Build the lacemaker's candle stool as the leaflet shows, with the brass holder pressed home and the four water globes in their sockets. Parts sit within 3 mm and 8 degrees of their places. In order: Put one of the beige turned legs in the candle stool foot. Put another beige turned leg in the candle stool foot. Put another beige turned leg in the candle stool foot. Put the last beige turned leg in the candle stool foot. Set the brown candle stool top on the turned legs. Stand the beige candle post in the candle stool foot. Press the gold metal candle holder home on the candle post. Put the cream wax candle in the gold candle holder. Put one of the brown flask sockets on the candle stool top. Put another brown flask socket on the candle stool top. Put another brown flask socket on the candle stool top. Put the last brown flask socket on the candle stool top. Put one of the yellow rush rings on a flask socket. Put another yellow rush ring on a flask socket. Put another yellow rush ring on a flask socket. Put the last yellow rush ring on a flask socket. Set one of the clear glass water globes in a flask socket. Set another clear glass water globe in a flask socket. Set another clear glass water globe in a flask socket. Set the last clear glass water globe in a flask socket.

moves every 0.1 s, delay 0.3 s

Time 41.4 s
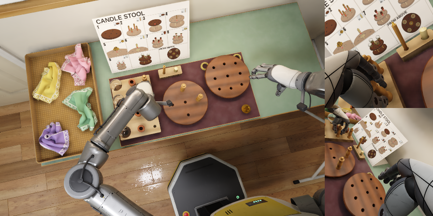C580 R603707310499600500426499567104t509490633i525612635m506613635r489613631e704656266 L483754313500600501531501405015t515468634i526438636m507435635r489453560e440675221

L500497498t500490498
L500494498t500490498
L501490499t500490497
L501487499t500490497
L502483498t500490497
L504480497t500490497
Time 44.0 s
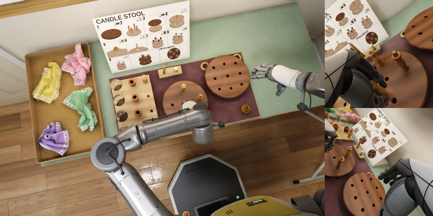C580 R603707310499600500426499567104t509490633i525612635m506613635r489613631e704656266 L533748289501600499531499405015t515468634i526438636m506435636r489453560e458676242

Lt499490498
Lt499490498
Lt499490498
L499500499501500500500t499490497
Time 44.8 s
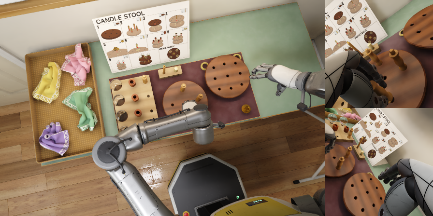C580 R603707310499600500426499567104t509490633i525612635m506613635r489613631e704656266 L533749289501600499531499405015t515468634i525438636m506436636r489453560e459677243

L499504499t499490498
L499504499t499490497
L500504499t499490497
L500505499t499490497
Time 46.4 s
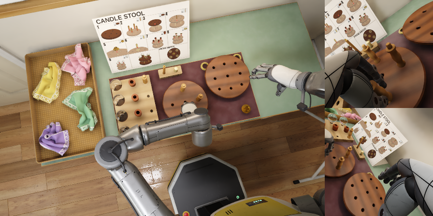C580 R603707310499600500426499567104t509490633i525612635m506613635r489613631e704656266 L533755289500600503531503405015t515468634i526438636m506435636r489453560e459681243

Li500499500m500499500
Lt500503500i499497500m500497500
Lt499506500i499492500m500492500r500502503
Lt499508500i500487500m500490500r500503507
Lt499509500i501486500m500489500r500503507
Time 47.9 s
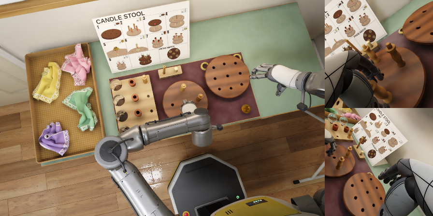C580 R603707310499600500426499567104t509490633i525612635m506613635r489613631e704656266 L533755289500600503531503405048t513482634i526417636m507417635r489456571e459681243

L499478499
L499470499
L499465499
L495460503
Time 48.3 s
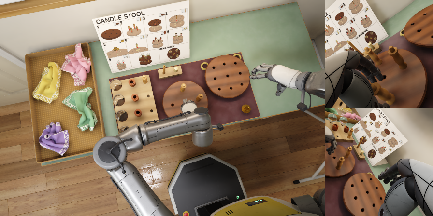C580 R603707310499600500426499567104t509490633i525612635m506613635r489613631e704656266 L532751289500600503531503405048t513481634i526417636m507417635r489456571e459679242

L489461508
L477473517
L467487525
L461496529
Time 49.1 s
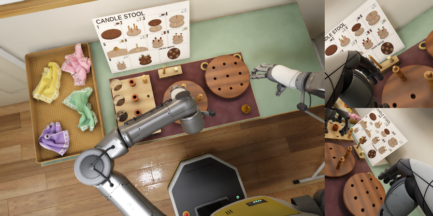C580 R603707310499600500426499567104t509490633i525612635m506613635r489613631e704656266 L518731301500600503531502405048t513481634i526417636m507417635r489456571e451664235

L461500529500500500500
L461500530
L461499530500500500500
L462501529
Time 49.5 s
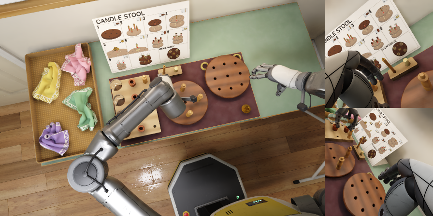C580 R603707310499600500426499567104t509490633i525612635m506613635r489613631e704656266 L504731312500600501531501405048t513481634i526417636m506417635r489456571e447665230

L464505527
L472516521
L481528513
L491533506
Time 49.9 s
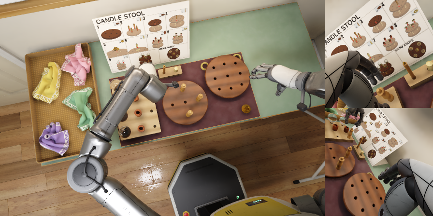C580 R603707310499600500426499567104t509490633i525612635m506613635r489613631e704656266 L487731325500600500531500405048t513481634i526417636m507417635r489456571e446667229

L497533501
L501528499
L501525498
L500519499
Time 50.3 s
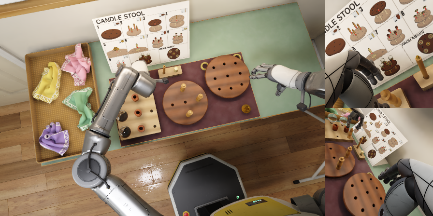C580 R603707310500600500426499567104t509490633i525612635m506613635r489613631e704656266 L478742332500600500531500405048t513481634i526417636m507417635r489456571e447673230

L500515499
L500509499
L500505498
L500502498
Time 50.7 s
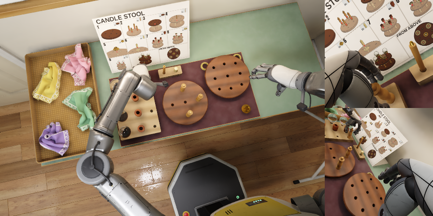C580 R603707310499600500426499567104t509490633i525612635m506613635r489613631e704656266 L478752332500600501531501405048t513481634i526417636m507417635r489456571e448679231

hold
hold
Lt500499500i500502500m500501500
Lt501496500i500505500m500505500
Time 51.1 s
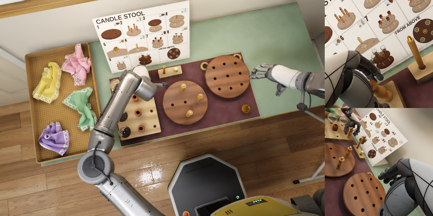C580 R603707310499600500426499567104t509490633i525612635m506613635r489613631e704656266 L478754331500600501531501405048t513481634i526417636m507417635r489456571e448680231

L500500499i500505500
Lt501496500i500505500m500505500
Lt501497500i500505500m500504500
Lt500497500i500505500m500504500
Lt500497500i500505500m500504500
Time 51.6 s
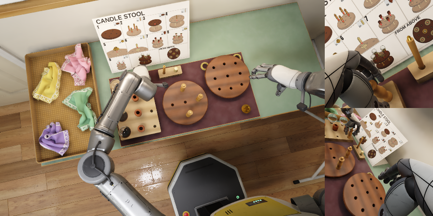C580 R603707310499600500426499567104t509490633i525612635m506613635r489613631e704656266 L479755332500600501531501405040t514478634i526422636m506422635r489456571e448680231

Lt501497500i500505500m500504500
Lt501496500i500505500m500504500
Li500506500m500504500
Lt501496500i500506500m500504500
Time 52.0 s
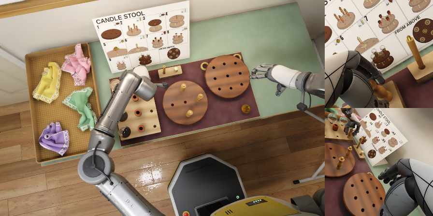C580 R603707310499600500426499567104t509490633i525612635m506613635r489613631e704656266 L479755332500600501531501405030t515474634i526428636m506427635r489456571e448680231

Li500506500m500504500
Lt501496500i500506499m500505500
Lt501496500i500506499m500505500
L500499499t500499500i500501500m501500500
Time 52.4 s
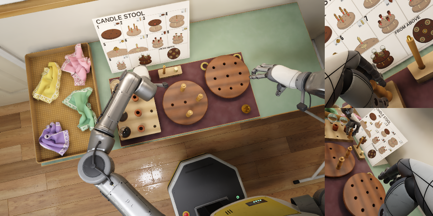C580 R603707310499600500426499567104t509490633i525612635m506613635r489613631e704656266 L479755332500600501531501405020t515470634i526436636m506432635r489456571e448680231

Lt500494499i499503499m500501499r500500499
Lt501488497i498505498m500504498r500500497
Lt501485496i498507497m499506497
Lt501486496m500506497r500500497
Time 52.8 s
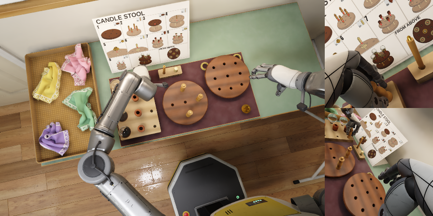C580 R603707310499600500426499567104t509490633i525612635m506613635r489613631e704656266 L479755332500600501531501405017t515470634i526438636m507434636r489456571e448680231

Lt501486496i499509497m500508497r500500497
L500499499t501486496r500500497
Lt501486496r500500497
Lt501485496i498507498r500499497
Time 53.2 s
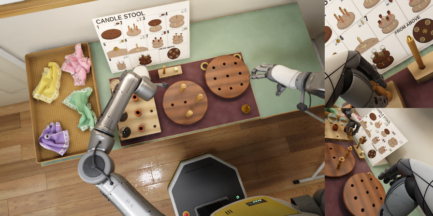C580 R603707310499600500426499567104t509490633i525612635m506613635r489613631e704656266 L479755332500600501531501405014t516468634i526439635m507435635r489456567e448680231

Lt501485496r500499497
Lt501485496
Lt501485496i498508497r500499498
Lt501485496
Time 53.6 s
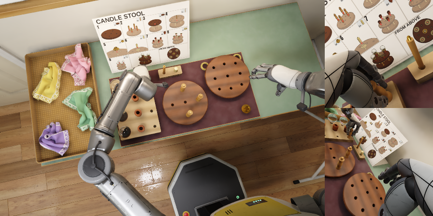C580 R603707310499600500426499567104t509490633i525612635m506613635r489613631e704656266 L479755332500600501531501405014t516468634i526439636m507435635r489456563e448680232

Lt501485496r500499499
Lt501485496r500499499
Lt501485496
Lt501485496
Lt501485496
Lt501485496
Lt502485496
L500497499
L500495499
L500490499
L500486498
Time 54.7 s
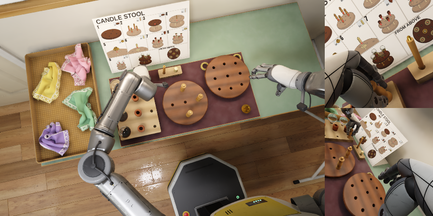C580 R603707310499600500426499567104t509490633i525612635m506613635r489613631e704656266 L479755332500600501531501405014t516468634i526440636m507435635r489454560e448680232

L501482497
L503480494
L508482488
L514487480
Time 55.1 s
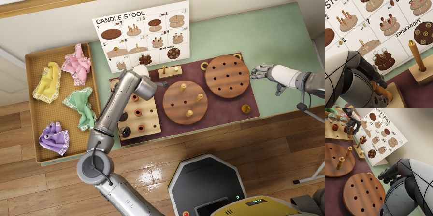C580 R603707310499600500426499567104t509490633i525612635m506613635r489613631e704656266 L479751332500600501531501405014t516468634i526440636m507435635r489454560e448679231

L519493473499500500500
L522497468
L526499465499500499500
L529499465
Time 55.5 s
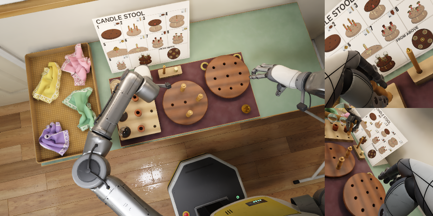C580 R603707310499600500426500567104t509490633i525612635m506613635r489613631e704656266 L482745327500600501531501405014t516468634i526440636m507435635r489454560e446674229

L532500468
L533501474
L532502480498500499500
L530502485
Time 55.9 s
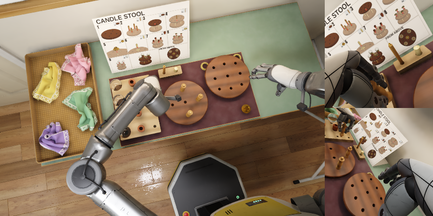C580 R603707310499600500426499567104t509490633i525612635m506613635r489613631e704656266 L493744314501600501531501405014t516468634i526440636m507435635r489454560e443672226

L526503488
L522504489
L515506492
L509508495
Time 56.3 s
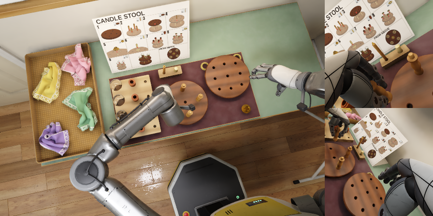C580 R603707310499600500426500567104t509490633i525612635m506613635r489613631e704656266 L506745305501600500531499405014t516468634i526440636m507435635r489454560e446673229

L503508498
L501506499
L500503499
hold
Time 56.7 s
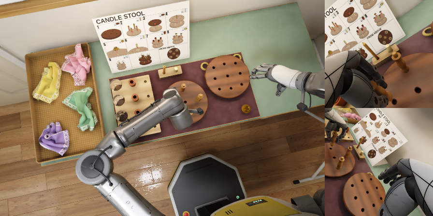C580 R603707310499600500426499567104t509490633i525612635m506613635r489613631e704656266 L513747302501600499531499405014t516468634i526440636m507435635r489454560e449675232

hold
L499500498
L499502497500500499500
L499503497
L499502497
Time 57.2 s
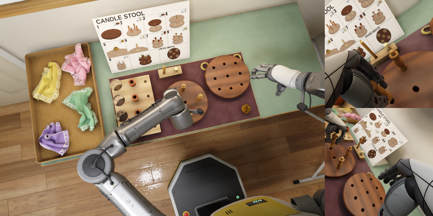C580 R603707310499600500426499567104t509490633i525612635m506613635r489613631e704656266 L513749303501600499531499405014t516468634i526440636m507435635r489454560e449676233

L499503498
L499504498
L500504499
L500504499501500500500
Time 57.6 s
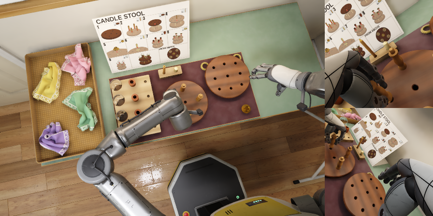C580 R603707310499600500426499567104t509490633i525612635m506613635r489613631e704656266 L513750302502600499531499405014t516468634i526440636m507435635r489454560e448677232

L499504499
L499505498
L500505499
L500504499
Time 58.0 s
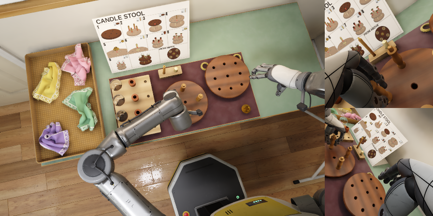C580 R603707310499600500426499567104t509490633i525612635m506613635r489613631e704656266 L513753302502600500531499405014t516468634i526440636m507435635r489454560e448678232

hold
hold
L500499499
hold
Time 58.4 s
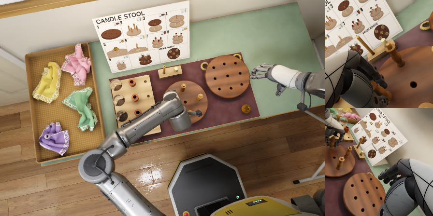C580 R603707310499600500426499567104t509490633i525612635m506613635r489613631e704656266 L513755302502600500531499405014t516468634i526440636m507435635r489454560e449679232

Lt502488497i499505498m499505498
R500500500 Lt501496499i499502499m500502499
R500501502500501500500 Lt500501500i500499500m501500500
R501502505500503500500 Lm500499500
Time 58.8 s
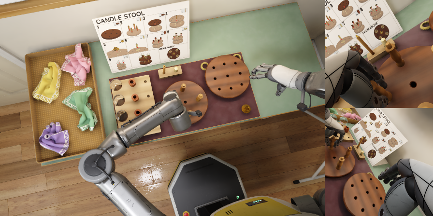C580 R603707310499600500426499567104t509490633i525612635m506613635r489613631e704656266 L513755302502600500531499405014t516468634i526440636m507435635r489454560e449679232

R501503507500504500500 Lt500501500i500499500m500499500
R502505510500506500500 L499496499m500499500
R503506513501507500500 L499492499t500503500i500497500m500497500
R503508517501507500500 L500485498t499506500i500492500m500493500r500501503
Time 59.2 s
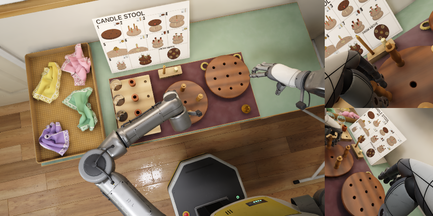C580 R603708312499600500428500569104t509490633i525612635m506613635r489613631e704656267 L513755302502600500531499405018t515470634i527438636m507434635r489454560e449679232

R504510519500508500500 L500479498t499508500i500486500m500491500r500501506
R505512522500508500500 L500472499t499509500i499485500m500490500r500501506
R505514524501509500500 L500465500t499509500i499487500m500490500r500501506
R505515527501509499500 L503458501t498510500i500489500m500489500r500501505
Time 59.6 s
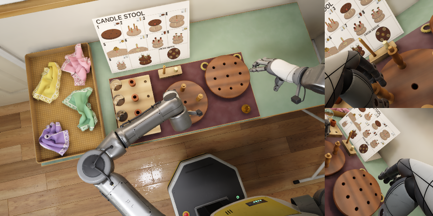C580 R604712319499600500435499576104t509490633i525612635m506613635r489613631e702657268 L513751302502600500531499405028t514474634i526432636m507428635r489454562e448677232

R505515527501510499500 L508457505t498510500i500490500m500489500r500501504
R505516526501510500500 L519469514t498511500i500490500m500489500
R505518525501509500500e490508511 L531483522t498511500i500489500m500490500
R505521524501509500500 L537494526t498511500i500489500m500490500
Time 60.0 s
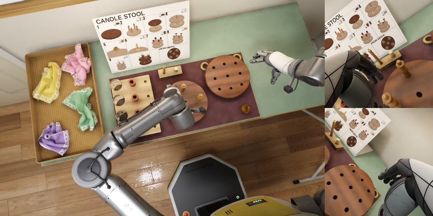C580 R607718330500600500445500584104t509490633i525612635m506613635r489613631e700661272 L514736302502600500531500405055t513486634i526415636m507414636r489456570e448669232

R504523522501509500500 L538497527500500501500t498510499i500490499m500490499
R503525518501508500500 L538499527501500501500t499510499i500490500m500489500
R502525515501507500500 L539499527t499508499i500491500m500489500
R501525512501506500500 L539500527i499496500m500492500
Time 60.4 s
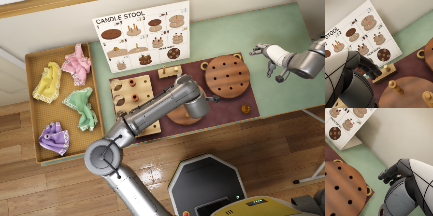C580 R608725340500600500456500590104t509490633i525612635m506613635r489613631e696664276 L525729311502600499531499405081t510499635i526402636m507402636r489456571e457665241

R500525509501505500500 L538500527501500501500i500497499
R500524506500504500500 L536506526
R500522505500503499500 L532513523
R499520503 L521524515502500500500i500499500e527521511
